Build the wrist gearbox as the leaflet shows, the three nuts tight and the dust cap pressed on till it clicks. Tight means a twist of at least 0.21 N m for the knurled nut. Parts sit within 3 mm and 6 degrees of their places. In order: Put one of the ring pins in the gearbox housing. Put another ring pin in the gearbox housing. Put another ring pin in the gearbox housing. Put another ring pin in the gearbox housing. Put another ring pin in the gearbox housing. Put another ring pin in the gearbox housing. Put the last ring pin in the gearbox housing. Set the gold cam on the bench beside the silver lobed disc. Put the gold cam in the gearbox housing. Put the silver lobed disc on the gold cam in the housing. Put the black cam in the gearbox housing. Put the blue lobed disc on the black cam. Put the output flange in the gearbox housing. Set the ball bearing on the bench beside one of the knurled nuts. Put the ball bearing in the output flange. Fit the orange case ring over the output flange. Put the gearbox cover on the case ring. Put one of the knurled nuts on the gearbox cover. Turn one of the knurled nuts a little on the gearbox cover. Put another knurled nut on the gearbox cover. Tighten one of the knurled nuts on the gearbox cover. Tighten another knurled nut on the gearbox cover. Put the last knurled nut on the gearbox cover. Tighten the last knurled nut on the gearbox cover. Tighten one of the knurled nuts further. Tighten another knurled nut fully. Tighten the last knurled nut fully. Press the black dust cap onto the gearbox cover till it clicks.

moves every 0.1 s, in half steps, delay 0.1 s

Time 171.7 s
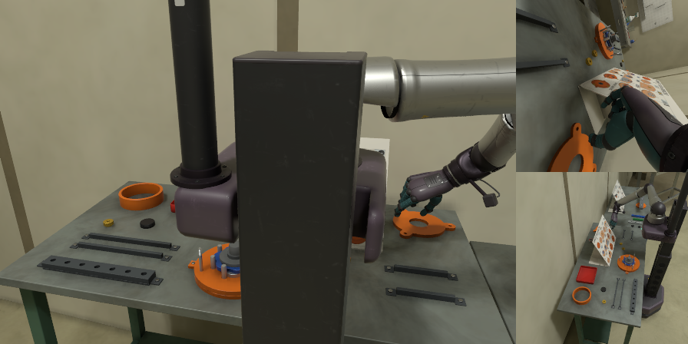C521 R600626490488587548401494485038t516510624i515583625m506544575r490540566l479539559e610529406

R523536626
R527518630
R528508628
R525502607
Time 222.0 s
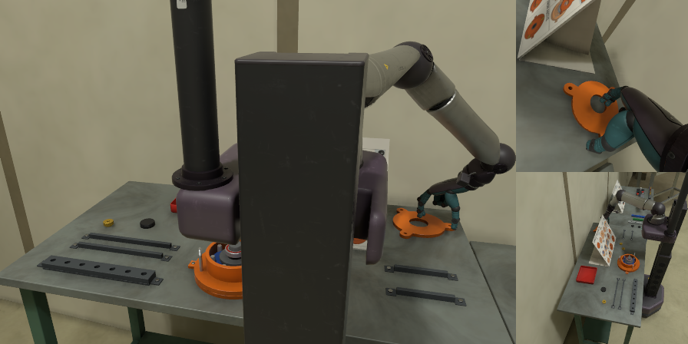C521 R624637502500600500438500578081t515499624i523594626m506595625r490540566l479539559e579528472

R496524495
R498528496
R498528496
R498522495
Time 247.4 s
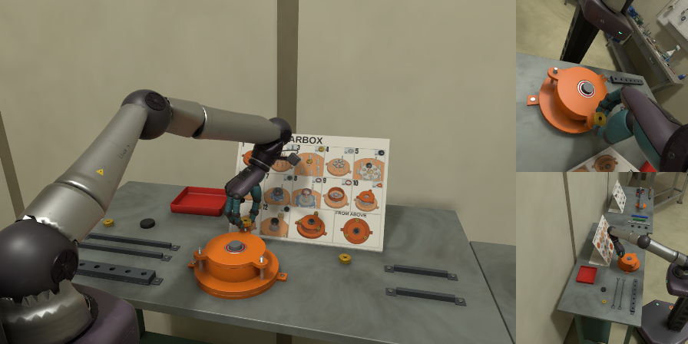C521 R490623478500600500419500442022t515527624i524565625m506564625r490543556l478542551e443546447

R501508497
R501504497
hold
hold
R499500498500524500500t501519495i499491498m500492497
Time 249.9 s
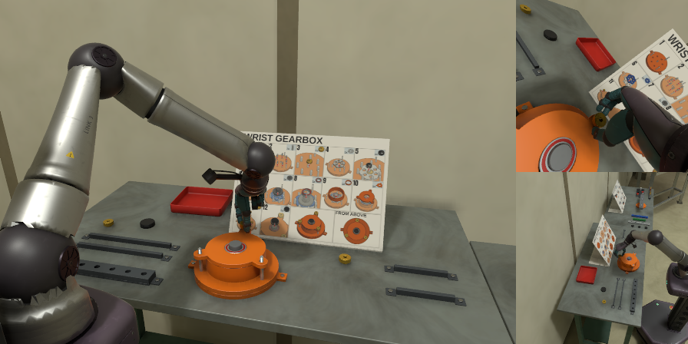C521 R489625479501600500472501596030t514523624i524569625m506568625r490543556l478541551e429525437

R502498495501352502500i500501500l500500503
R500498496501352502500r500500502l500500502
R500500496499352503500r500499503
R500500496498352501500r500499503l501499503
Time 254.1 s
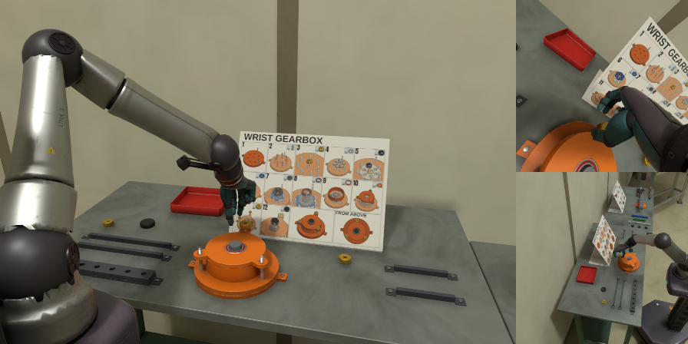C521 R480621482501600500520500598037t515521624i524573625m507573625r490540566l478539560e411518431

R367508550501438502500e467500495
R367508550501434502500
R367508550501430502500
R367508550501428502500
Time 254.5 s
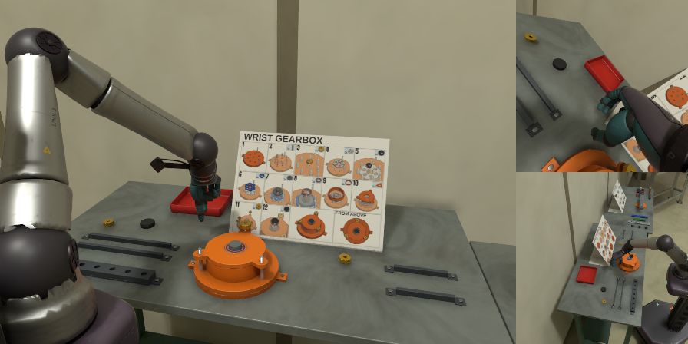C521 R455622492500600500480500598037t515521624i524573625m507573625r490540566l478539560e405517429

R367510550500426500500
R367510550500426500500
R368510549500426500500
R368510549499426503500
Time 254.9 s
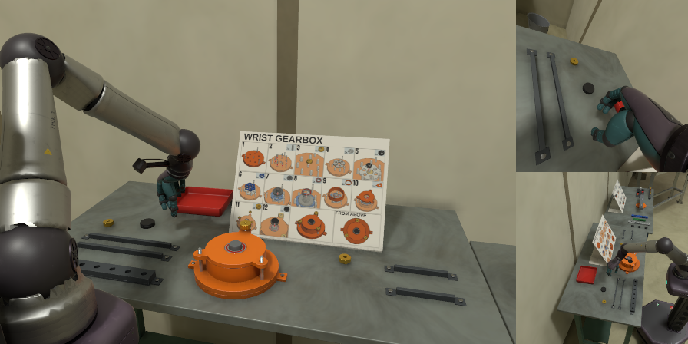C521 R435624500501600500445501584037t515521624i524573625m507573625r490540566l478539560e402519430

R369510551499426503500
R369512551501428502500
R368514549501432502500
R368518549501436502500
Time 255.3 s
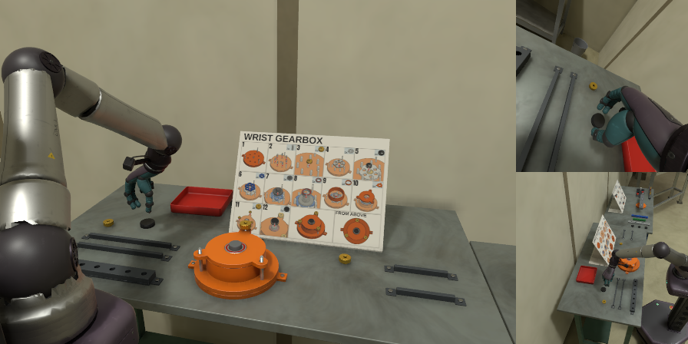C521 R413626509501600500416501554037t515521624i524573625m507573625r490540566l478539560e399525435

R370524548501442502500
R377530545500448500500
R404536535500462500500
R436540523501474502500
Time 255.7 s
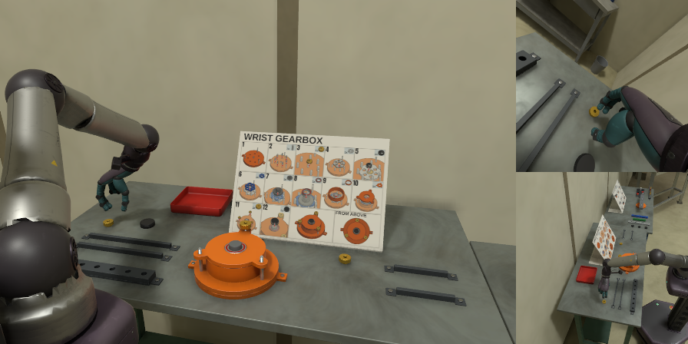C521 R392630517501600499403501523037t515521624i524573625m507573625r490540566l478539560e395535440

R467530510
R488516503501494502500
hold
hold
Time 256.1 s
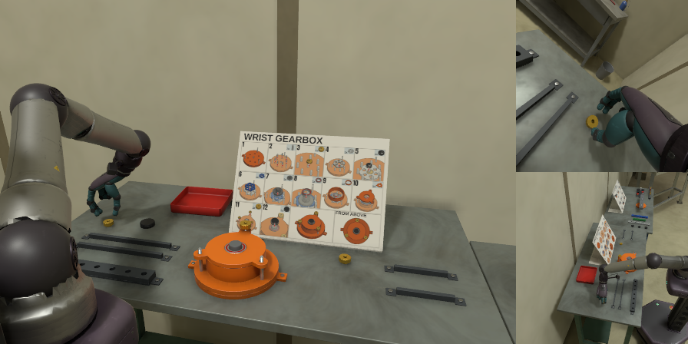C521 R386635519500600499401500515037t515521624i524573625m507573625r490540566l478539560e393542444

hold
hold
R501498497
hold
R501496497
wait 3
R503512497502500499500
R503526497
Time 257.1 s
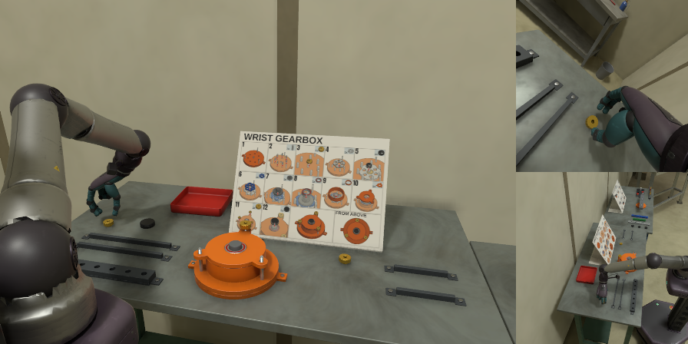C521 R386635519500600499401500515037t515521624i524573625m507573625r490540566l478539560e393542444

R501536497
R501536497
R501530497
R501520497
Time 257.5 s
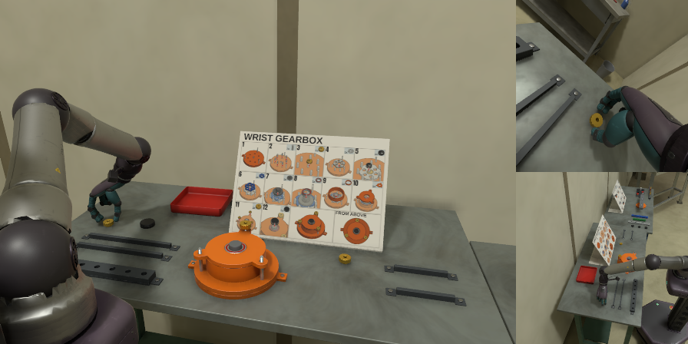C521 R386641519500600500401500515037t515521624i524573625m507573625r490540566l478539560e393545445

R501512497
hold
hold
Rt500505500i500496500m500495500
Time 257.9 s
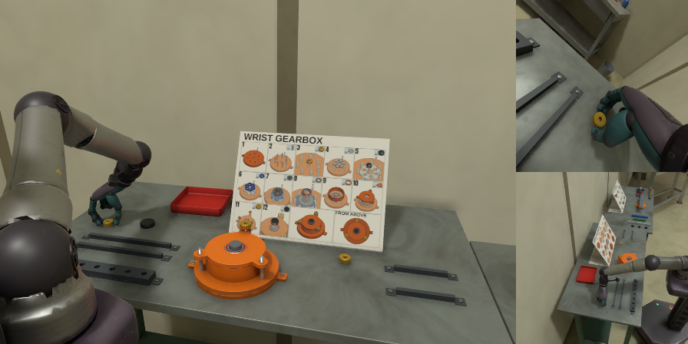C521 R386643519500600500401500515037t515521624i524573625m507573625r490540566l478539560e393546446

hold
Rm500495500
Rt500504500i500497500m500495500
Ri500497500m500495500
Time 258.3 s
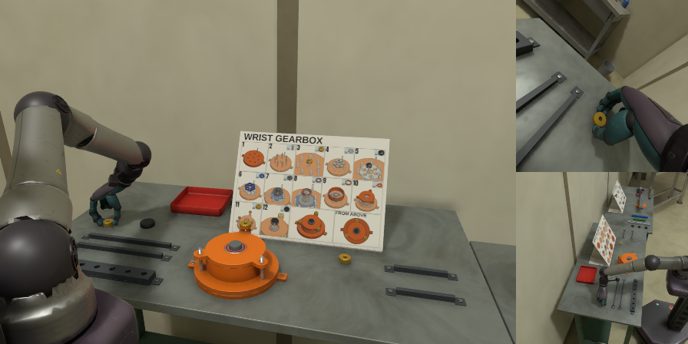C521 R386643519500600500401500515027t515526624i524569625m507567625r490540566l478539560e393546446

Rt500504500i500497500m500495500
Rt500499500i500497501m500501500
Ri500497501
Ri500495500
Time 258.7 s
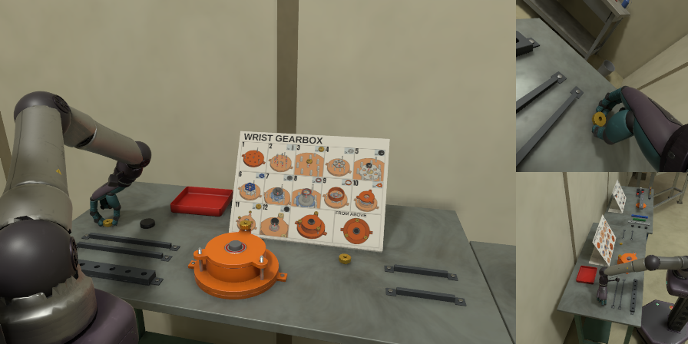C521 R386643519500600500401500515025t515526625i524566626m507566626r490540566l478539560e393546446

Rt500505499i500498499m500496499
Rt501511498i499497498m500494498r500500498l501500498
Rt501509498i499499499m500495499r500500497
R501494497i499497499l501500497
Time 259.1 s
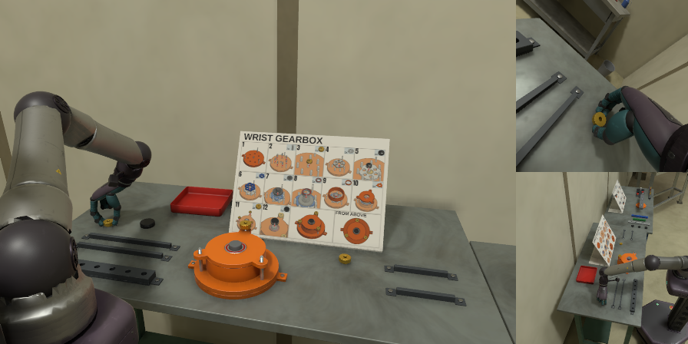C521 R386643519500600500401500515023t515527624i524565625m507565625r491540565l479539559e393546446

R503474497t500509498i500496499r500500497
R508450494501498502500t500510498i500495499m499494498r500500497l501500497
R525422482501494502500
R545404469500490500500r499500497l500500498
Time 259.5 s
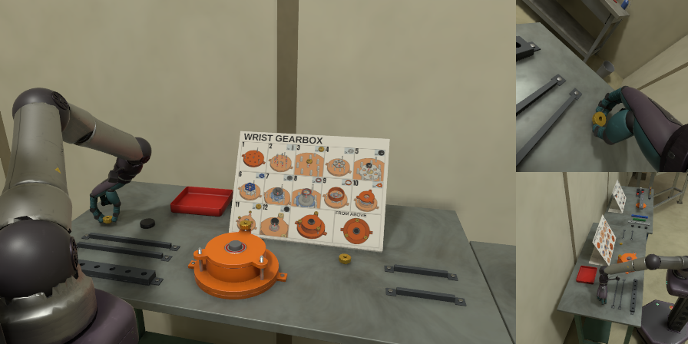C521 R387639519500600500401500514022t515528624i524565625m506565626r491540561l479539555e393545445

R568404452500488500500t501511497l500500498
R586416439500486500500t501513497i499494498m500493497r500501497l500500498
R602434430500486500500t501514496m500492497r500501498l500501498
R609448426500484500500
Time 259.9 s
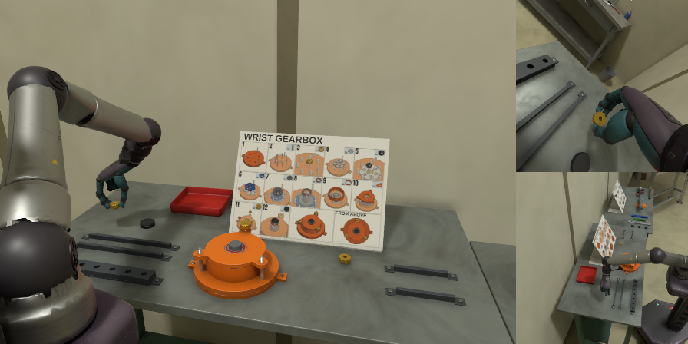C521 R400623510500600501400500506021t515528624i524564625m506565625r490541558l479540553e398531439

R614460422498482501500r499501499
R616470421498482501500l500501499
R615478419498482501500
R617482418499482498500r500501499l500501499e537484494
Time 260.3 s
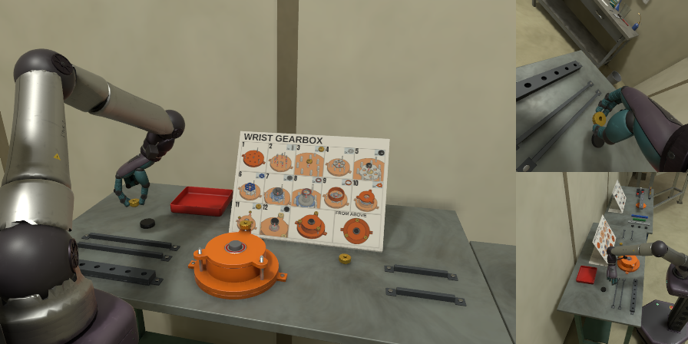C521 R416618499500600501400500498021t515528624i524565625m506565625r490541557l478541552e403526436

R617486418499480498500
R619490418499480498500
R619494418498480501500
R619498419498480501500
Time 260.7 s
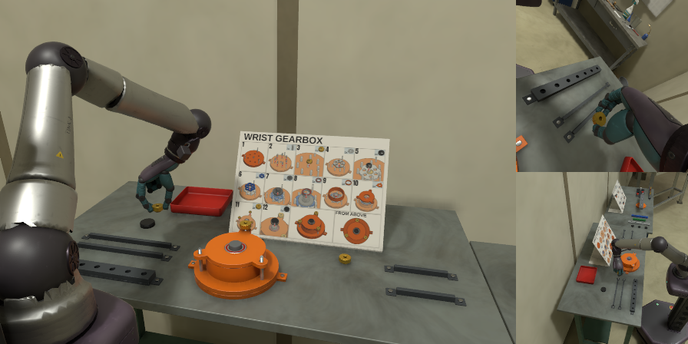C521 R435616486500600501401500487021t515528624i524565625m506565625r490542556l478541551e409523435

R619500419498482501500
R618500420500482500500
R617498418500482500500
R617498418499482498500
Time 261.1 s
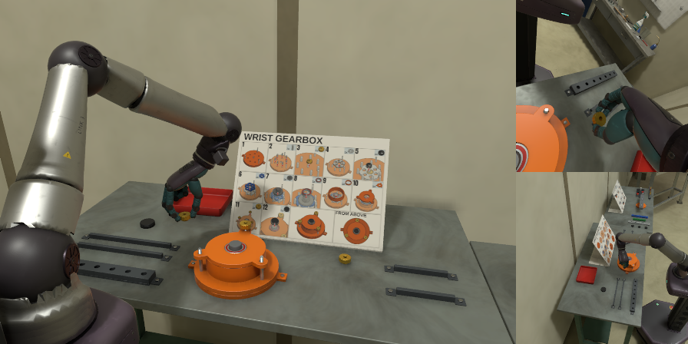C521 R457616471500600501403500475021t515528624i524565625m506565625r490542556l478541551e421523436

R617498418499482498500
R617498418497482499500
R617498418498484501500
R617498418500484500500
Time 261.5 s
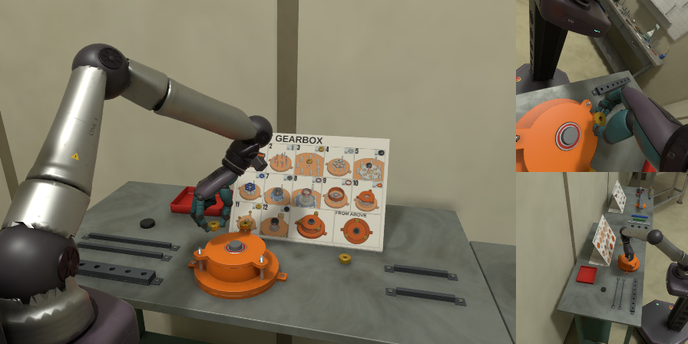C521 R474616460500600501406500466021t515528624i524565625m506565625r490542556l478541551e429524436

R615500419500486500500
R612500423499488498500
R590504437499490498500
R564510453
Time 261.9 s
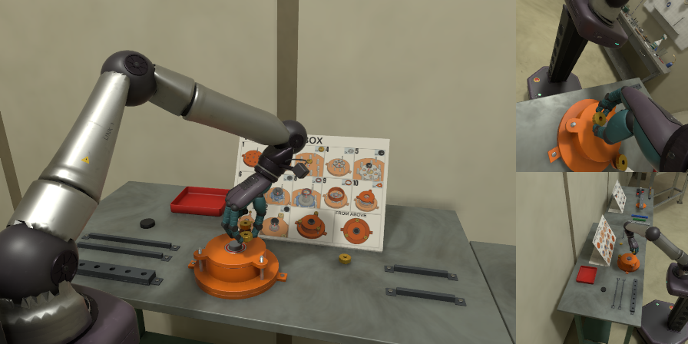C521 R493616447500600500409500459021t515528624i524565625m506565625r490542556l478541551e441527436

R535508475
R516506486
hold
hold
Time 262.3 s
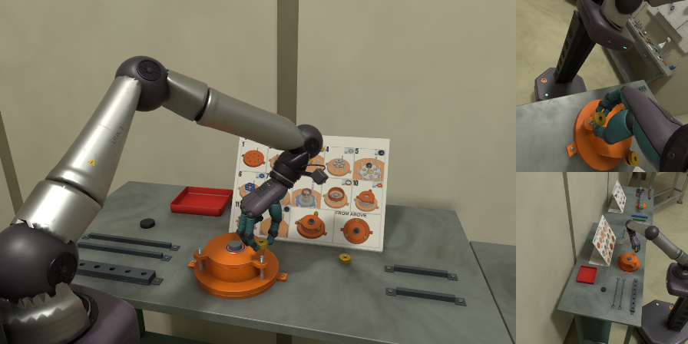C521 R500617443500600500410500457021t515528624i524565625m506565625r490542556l478541551e446530436

R499498498
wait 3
R497498499
hold
Rt500513497m500492497r500501500
hold
hold
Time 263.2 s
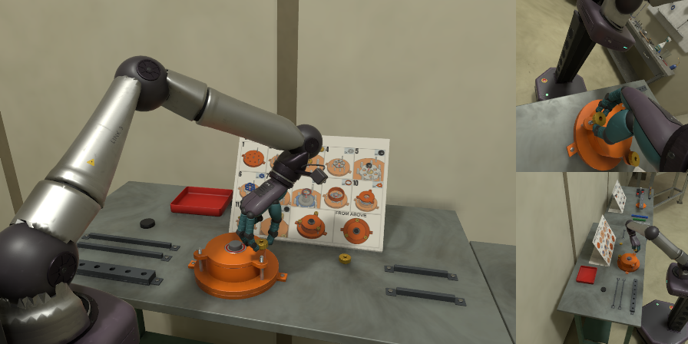C521 R500617443500600500410500457021t515528624i524565625m506565625r490542556l478541551e446530436

R499500498
R501504497
R501508497
R501510497
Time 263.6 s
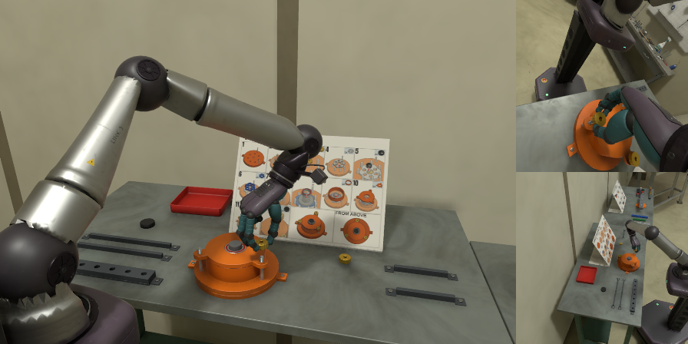C521 R500618443500600500410500457021t515528624i524564625m506565625r490543556l478541551e446530436

R499510498
R499512498
R499512498
R499512498
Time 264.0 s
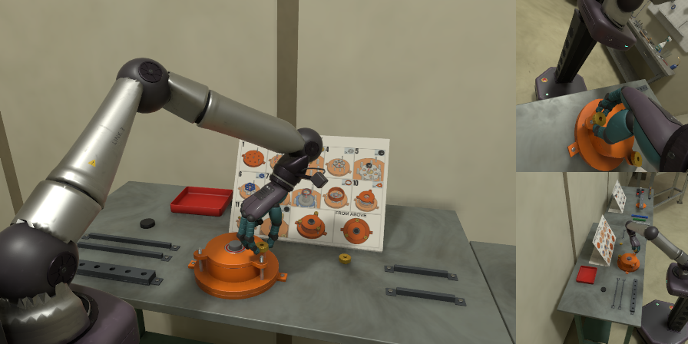C521 R500619443500600500410500457021t515528624i524564625m506565625r490543556l478541551e447531437

R499512498
R499512498
R501512497
R501510497
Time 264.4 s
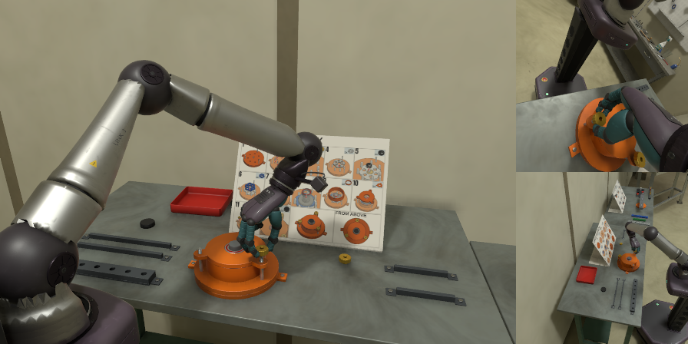C521 R500622443500600500410500457021t515528624i524564625m506565625r490543556l478541551e447532437

R499510498
R499510498t500514496i499495499m500491496
R499510498
hold
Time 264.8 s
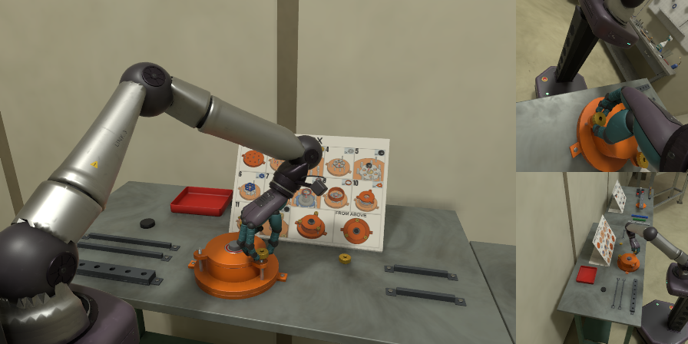C521 R500624443500600500410500457021t515528624i524564625m506564625r490543556l478541551e448533438

hold
R501500497
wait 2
R501498497500522500500t502518494i498493498m499489495
R501500497500550500500t502519494i498492498
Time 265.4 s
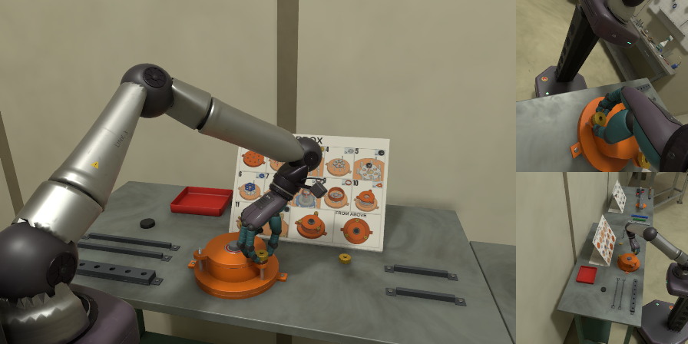C521 R500624443500600500410500457021t514528624i524565625m506565625r490543556l478541551e448533438

R499500498500588500500m500488495
R499500498500616500500m500488495
R499498498502636499500
R501498497503644501500
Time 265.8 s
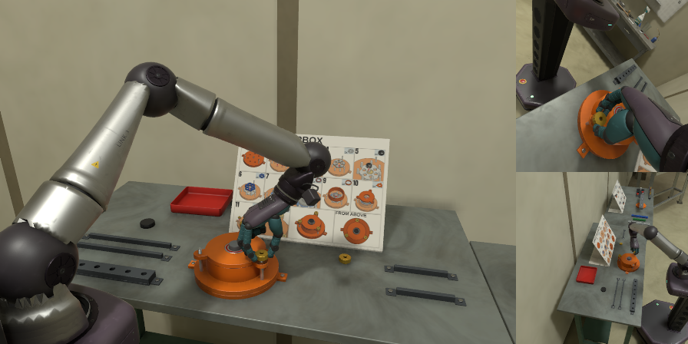C521 R500625443501600500400501496021t514529624i523565625m507565625r490543556l478541551e451532436

R499498498503646501500
R502498499503646501500
R500498500500646500500
R500498500500646500500
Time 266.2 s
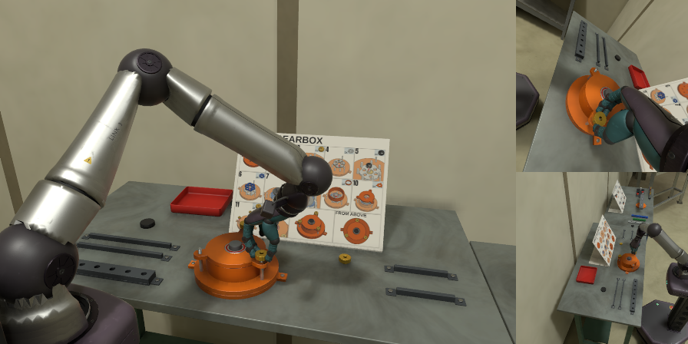C521 R500625443500600500430500571021t515529624i523565625m506565625r490543556l478541551e449525431

R500498500502646499500e409454489
R501500497502642499500t500515496i499494498m500492497
R501500497502622499500t500505499i500498500m500498499
R500500496500592500500t500499500i500502500m500502500
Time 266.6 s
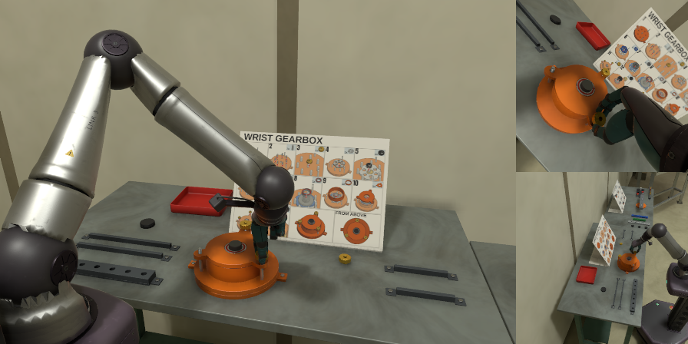C521 R500625443500600500515500599021t515527624i523564625m506564624r490543556l478541551e432516429

R500500496499536498500t500498500i500504500m500504500
R501500497499480498500t500497500i500504500m500504500
R502498499499424498500m500502500
R502498499500388500500m500501500r500499502l500499501e585532512
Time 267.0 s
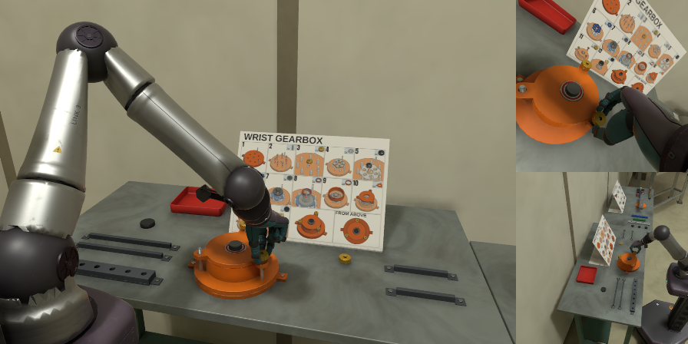C521 R500625443500600500537500593027t515525624i523568625m506567625r490543556l478541551e428515428

R499498498500366500500i500501500m500501500l500499503
R498500495501356502500
R498500495501352502500r500500502l501499503
R499500494499352503500r500497504
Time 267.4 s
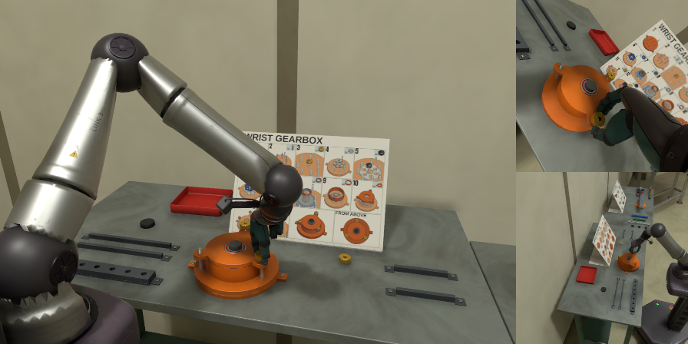C521 R500625443502600500470501595030t515524624i524570626m506569625r490542558l478540553e442521430

R500498496499352503500r500499506
R498498496499352503500r500499505l500500502
R498498496499354503500
R499500498499358503500t500505500i500495500m500496501r500500502l500499504
